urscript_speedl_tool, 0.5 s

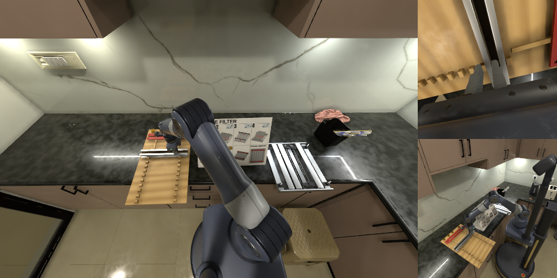R -203 719 475, 0 100 0, -3 0 100, 19. Base. Head 0 52. Camera 786, 0 78 62, 100 0 0

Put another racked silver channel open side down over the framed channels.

speedl(in_tool([-0.002, 0.002, 0.044, 0.00, 0.00, 0.00]), a=5)
rq_move(211)
set_base([0.000, 0.000, 0.000])
set_head([0.00, 0.00])
